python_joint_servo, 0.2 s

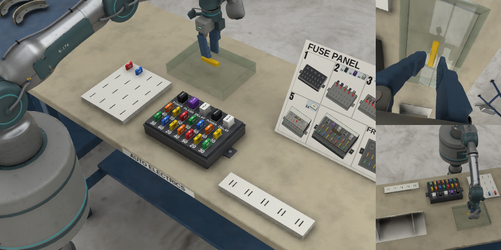R joints 17 70 44 0 65 84, 754 -217 96, -1 0 -100, 98 -19 -1, 28. Torso joints 305. Base. Camera -552 -984 1221, 59 41 -70, 50 -86 -8
arm.servo_j([0.290, 1.230, 0.776, -0.004, 1.138, 1.473])
arm.gripper.move(0.028)
torso.move(0.305)
base.move(0.000, 0.000, 0.000)

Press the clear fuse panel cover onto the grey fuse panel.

arm.servo_j([0.287, 1.229, 0.801, -0.003, 1.116, 1.467])
